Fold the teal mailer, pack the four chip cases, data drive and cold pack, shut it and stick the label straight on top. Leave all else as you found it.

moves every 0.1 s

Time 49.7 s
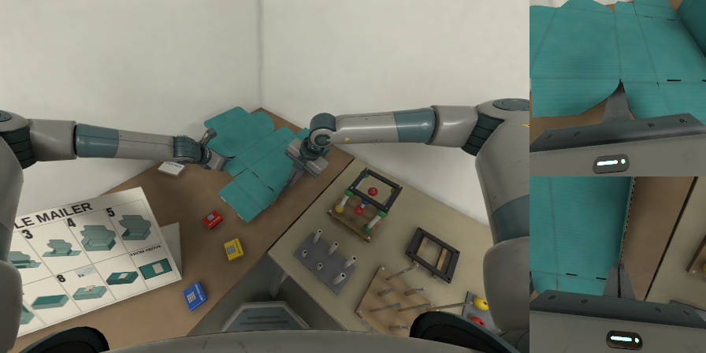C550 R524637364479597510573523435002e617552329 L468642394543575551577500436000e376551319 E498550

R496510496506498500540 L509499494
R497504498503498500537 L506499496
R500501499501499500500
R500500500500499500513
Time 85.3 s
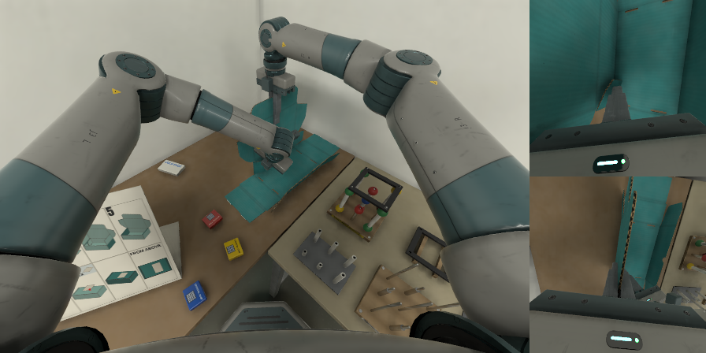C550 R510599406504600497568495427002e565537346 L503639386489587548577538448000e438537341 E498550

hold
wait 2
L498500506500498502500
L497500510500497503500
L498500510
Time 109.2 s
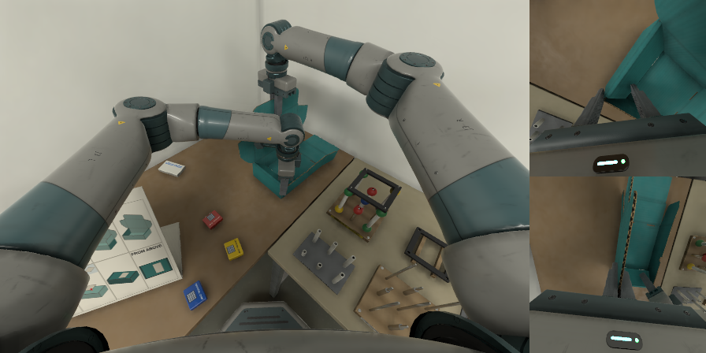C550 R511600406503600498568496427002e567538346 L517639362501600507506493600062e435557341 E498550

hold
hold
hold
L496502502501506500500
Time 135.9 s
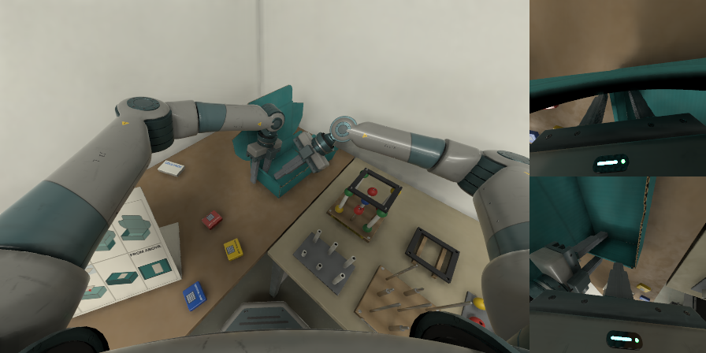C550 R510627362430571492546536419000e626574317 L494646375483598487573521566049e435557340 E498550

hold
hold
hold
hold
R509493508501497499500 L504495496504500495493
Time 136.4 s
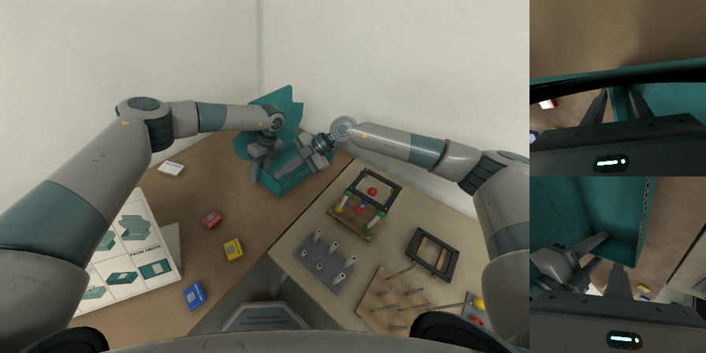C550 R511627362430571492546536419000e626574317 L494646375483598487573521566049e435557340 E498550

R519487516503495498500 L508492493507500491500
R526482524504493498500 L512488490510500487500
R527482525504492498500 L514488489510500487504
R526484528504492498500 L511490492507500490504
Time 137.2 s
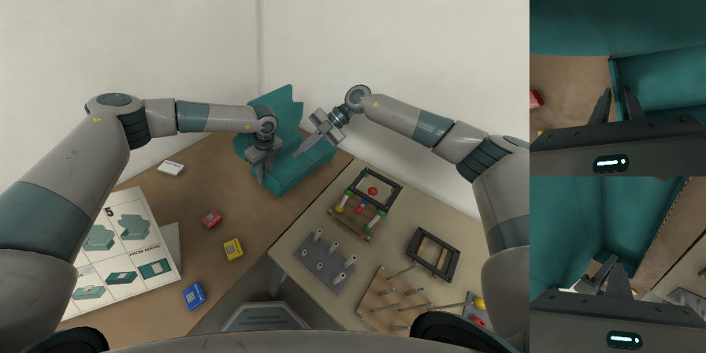C550 R528618381435575486561540432000e624567321 L499641372500600500574500567029e423554339 E498550

R524501534504493498500 L498498498500500500504
R522503533503493498500 L496499498500500500504
R519504531504494498500 L493499498500501500504
R514505528504496498500 L486499498500503500504
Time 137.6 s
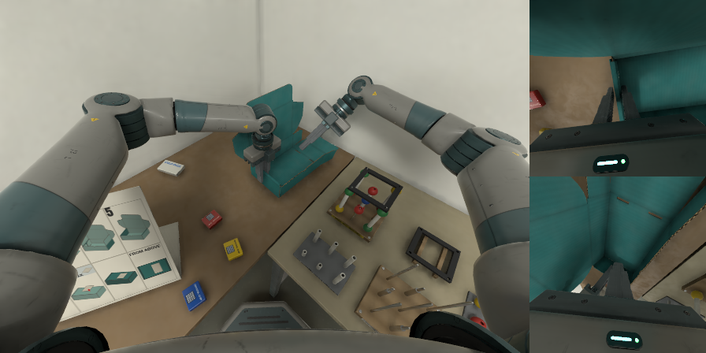C550 R536619393437576484567542439000e617566326 L498641371500600500575500566017e422554339 E498550

R509505524504498498500 L479499497500506500504e484496497
R504504519504499498500 L472499496500508500504
R502503514504501498500 L467499495500509500504
R499503509504502498500 L462499494499510500504
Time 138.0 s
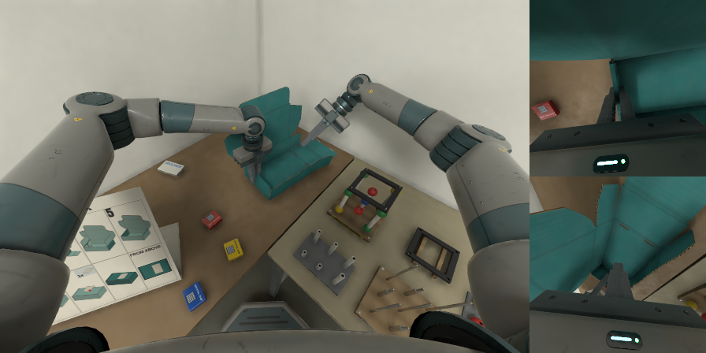C550 R538622400439578486568543441000e612566329 L489642371500600500581500559010e415553338 E498550

R498503506503504498500 L458499494499511500504
R497503503503504498500 L456500494500512500500
R497504500503505498500 L456500494500512500500
R497505500503505498500 L457500495500512500500
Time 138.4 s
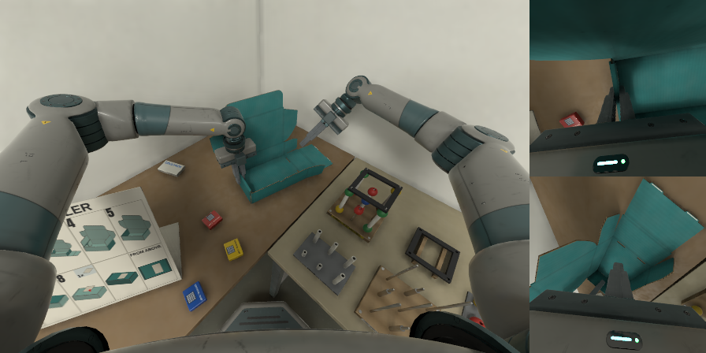C550 R537623401440580492566544439000e613566329 L475642369500600500588500547009e402552334 E498550

R498506500503504498500 L458500496499512500500
R499508503502503498500 L460500496499511500500
R501509507502502498500 L463500496499510500500
R501511511502501499500 L468500497500509500500
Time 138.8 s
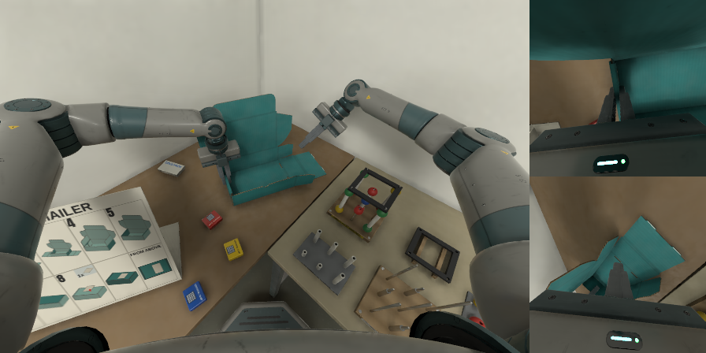C550 R537626403442581496565544438000e614567328 L462642368500600500594500535009e390551329 E498550

R499512516503499499500 L474500497500507500500
R495515521503497499500 L482500497500505500500
R490517526503495498500 L488500498500503500500
R484519528502494498500
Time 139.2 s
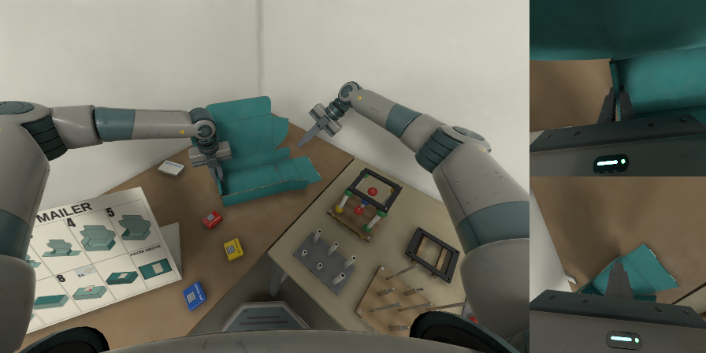C550 R536632411443582496568545442000e606569332 L455642368500600500596500529009e385551326 E498550

R478519527502493498500 L496500499
R471518519502492498500
R466516510503492498500
R462515500503492498500
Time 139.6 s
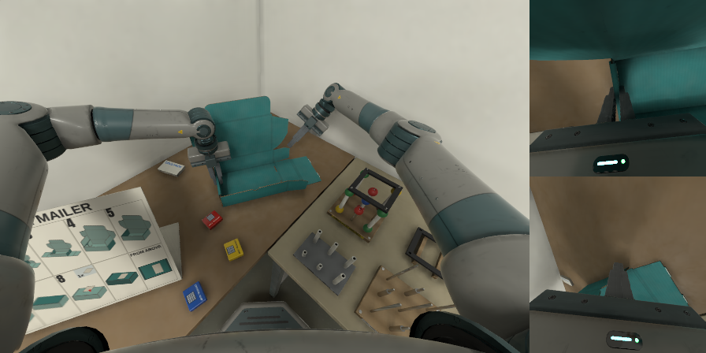C550 R526638417444583492574545449000e586570339 L455642367500600500596500529009e384551325 E498550

R462514493503492498500
R472509492
R485504494 L501500499
hold
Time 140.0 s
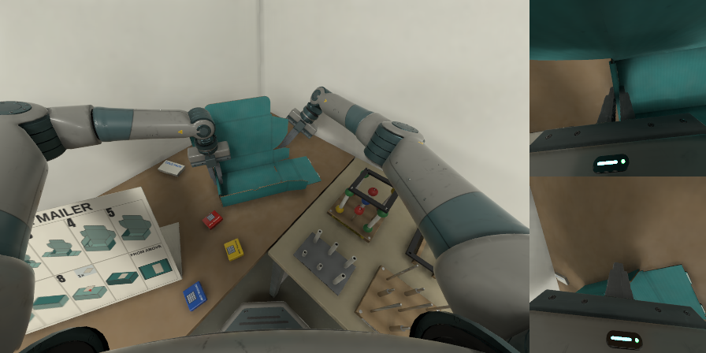C550 R518642416446584490577545455000e579572341 L455642367500600500596500529009e385551325 E498550

hold
hold
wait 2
R501499497
R502499497
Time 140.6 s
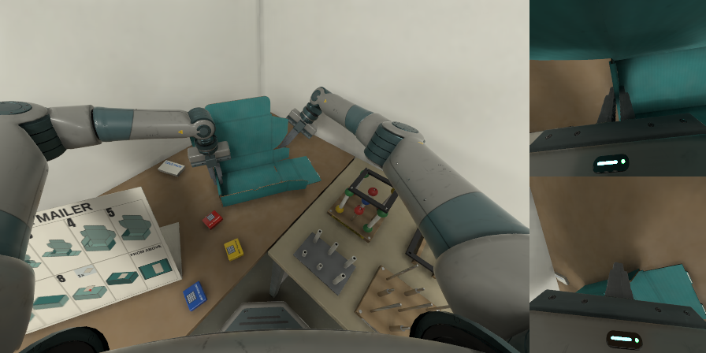C550 R517642415446584491577545455000e579572340 L455642367500600500596500529009e384551325 E498550

hold
hold
hold
R507497492502500500500
R514496486503500500500
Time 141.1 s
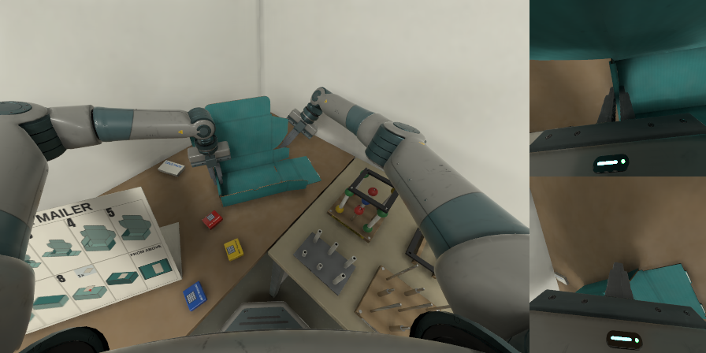C550 R518642415446584491577545455000e581572340 L455642367500600500596500529009e385551325 E498550

R518495481504500501500
R516495478504499501500
R512496476504499501500
R508497473504499501500
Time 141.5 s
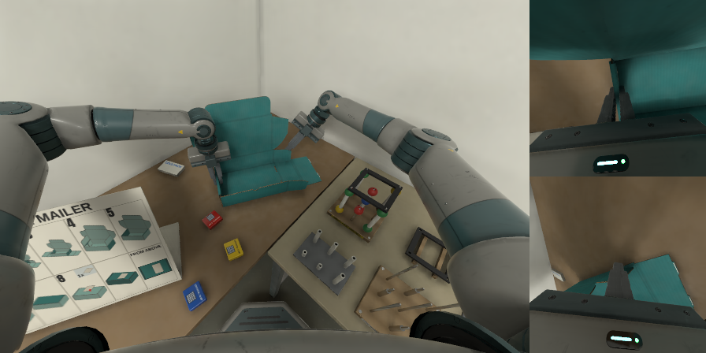C550 R523640409446584495577547458000e597573335 L455642367500600500596500528009e384551325 E498550

R503498471505500500500
R499499470506499499500
R495499472507498496500e523495490
R493499474509497493500
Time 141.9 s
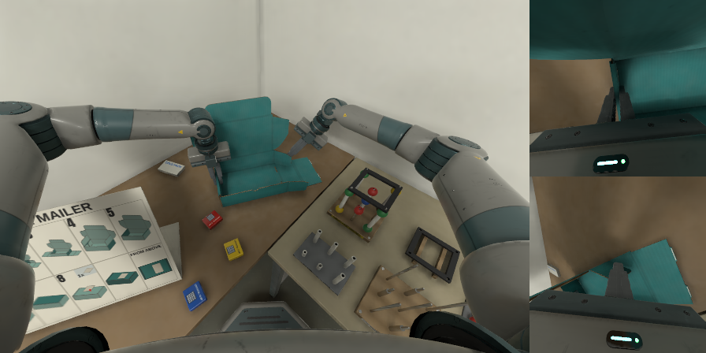C550 R524640400447585500578549461000e609574329 L455642367500600500596500528009e384551325 E498550

R489498477510497491500
R487498477511497490500
R484498479510497490500
R480498482510496490500
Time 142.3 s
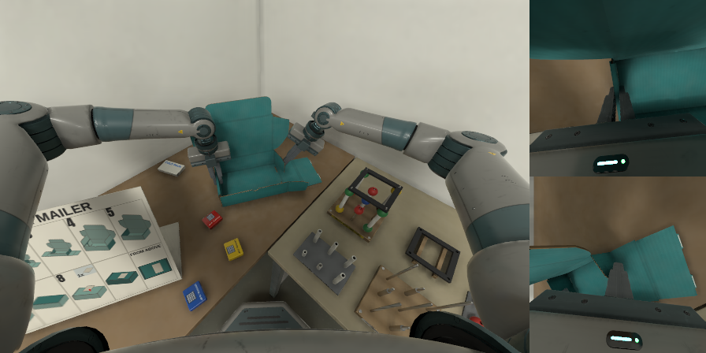C550 R520640392457590510585544470000e613569329 L455641368500600500596500528009e384551325 E498550

R475499486510496490500
R472498490510496490500
R472498494509496491500
R473497498509496492500
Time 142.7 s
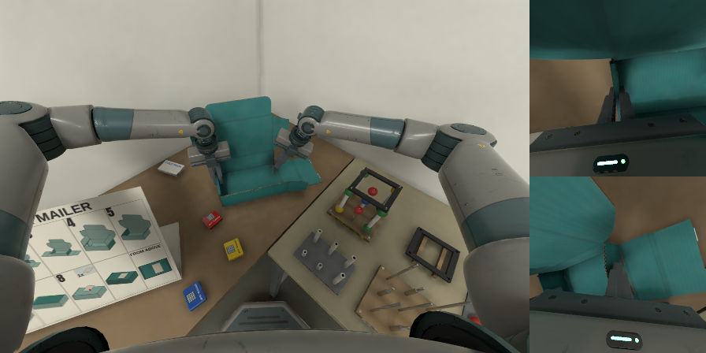C550 R511640388467592519591537479000e607567333 L455641368500600500596500528009e384551325 E498550

R476497502509496492500
R479499504508497492500
R481499506508497493500
R483500508507498494500
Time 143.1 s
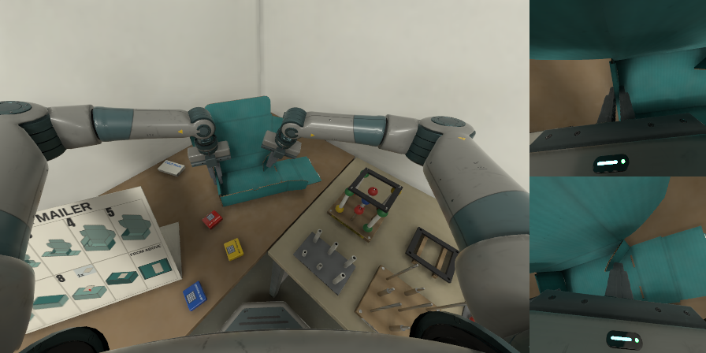C550 R504639390475593527594530486000e598565337 L455641368500600500596500529009e384551325 E498550

R487500508506498495500
R489500508505498496500
hold
hold
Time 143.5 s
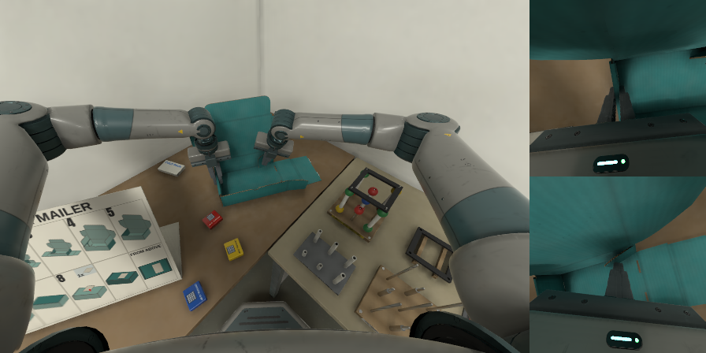C550 R500640392479592532596525490000e592564339 L455641368500600500596500529009e385551325 E498550

hold
R500499499
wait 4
R500500500
hold
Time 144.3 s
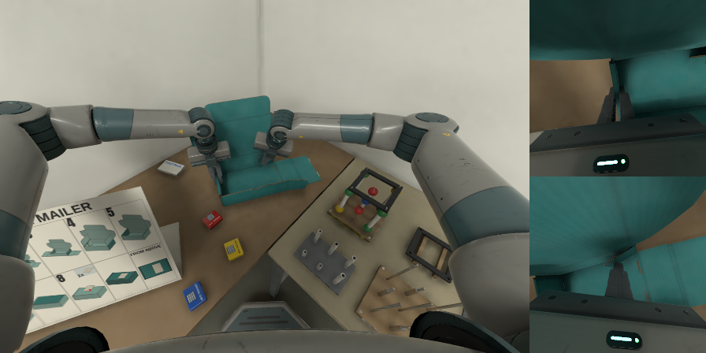C550 R499640393479592532596525490000e592565339 L455641368500600500596500529009e385551325 E498550

L500500499499501500500
hold
hold
hold
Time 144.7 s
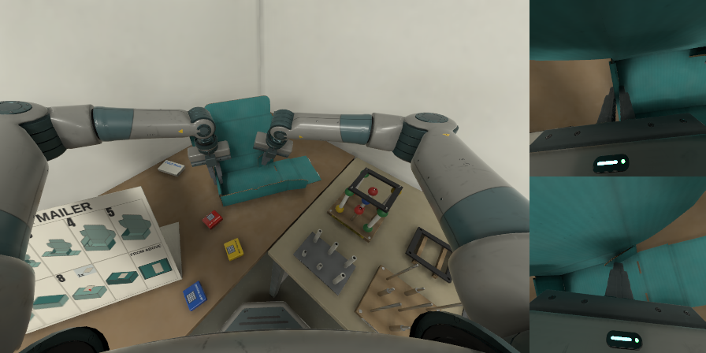C550 R499640393479592532596525490000e592565339 L455641368500600500596500529009e385551326 E498550

R504486493498499499500
R508472487496499498500
R513461481495498497500
R517462477494498497500
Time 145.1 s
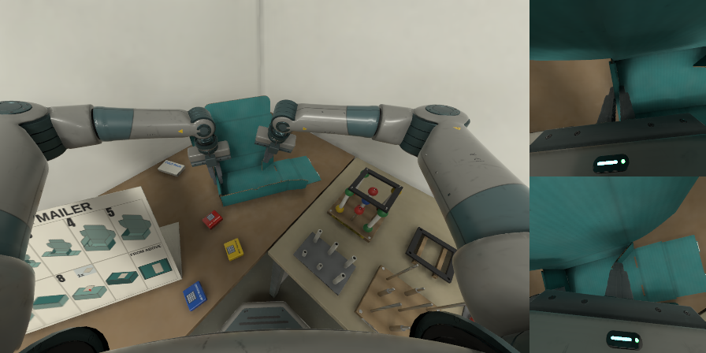C550 R502631389481594528597523490000e594560339 L455641368500600500596500529009e385551325 E498550

R522468474494498498500
R525474473494498498500
R530482472494498498500
R532488471493498497500
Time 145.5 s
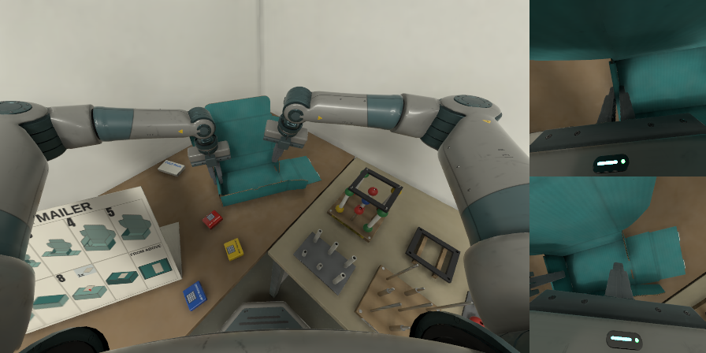C550 R509624381482596523597520491000e602554337 L455641368500600500596500528009e385551326 E498550

R536494469493498497500
R537497468493498498500
R538500467494498498500e530495484
R536502467494498498500
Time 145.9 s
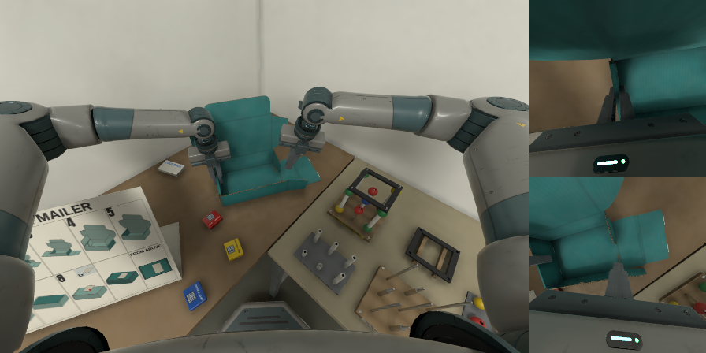C550 R523623369484598515598517492000e612552332 L455642368500600500596500528009e384551325 E498550

R534508469494498497500
R531516471493498497500
R526526474493498497500
R520533478493498498500
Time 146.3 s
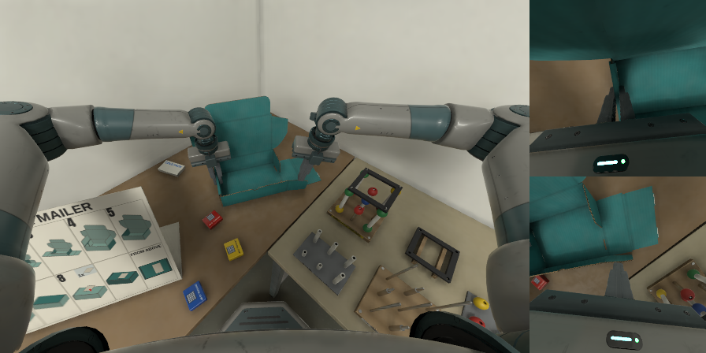C550 R533629360487599507599513493000e621553327 L455642368500600500596500528009e385551326 E498550

R510539486493498498500
R503541494494499498500
R500529505496499499500
R501513514
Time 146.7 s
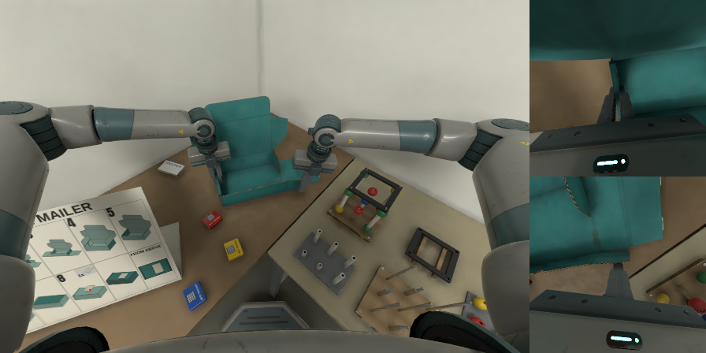C550 R535641359489599500599511494000e620560326 L455642368500600500596500528009e385551326 E498550

R503501521499500500500
R501497524499500500500
R497497526499500501500
R492497525499500501500 L500500498
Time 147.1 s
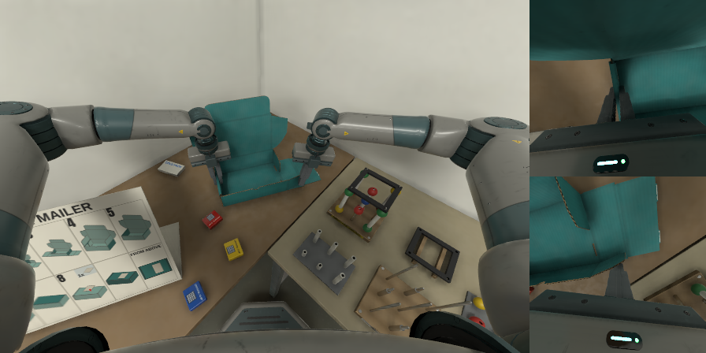C550 R535641367488599498599512494000e617560328 L455642368500600500596500529009e384551326 E498550

R488498524
R484498521499500500500
R479498519
R476498516500500501500e474499514
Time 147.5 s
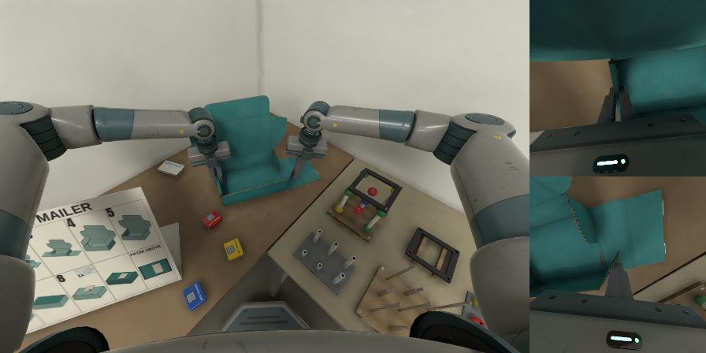C550 R530641374488599497599512494000e610560332 L455642368500600500596500530009e384551325 E498550

R476499512500500501500
R477499508
R477499503499500500500
R477498500498500499500
